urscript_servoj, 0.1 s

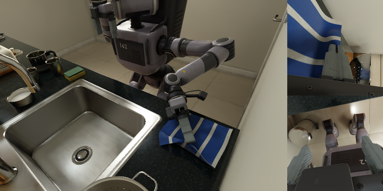R joints 157 -15 -123 48 -12 106 -126, 336 57 1135, 0 0 -100, 0 -100 0, 94. L joints -38 109 34 102 31 -67 -18, 536 581 954, 65 68 -34, 45 1 89, 2. Torso joints 207. Camera 830 678 1378, -58 -51 -64, -60 79 -9
servoj([2.7327, -0.2584, -2.1499, 0.8409, -0.2134, 1.8566, -2.2034]) # right
rq_move(0) # right
servoj([-0.6570, 1.8963, 0.5901, 1.7819, 0.5488, -1.1663, -0.3171]) # left
rq_move(250) # left
set_torso([0.207])

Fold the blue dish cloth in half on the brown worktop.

servoj([2.7338, -0.2586, -2.1498, 0.8419, -0.2136, 1.8560, -2.2029]) # right
servoj([-0.6026, 1.7969, 0.5734, 1.8687, 0.4494, -1.1965, -0.3003]) # left
rq_move(255) # left
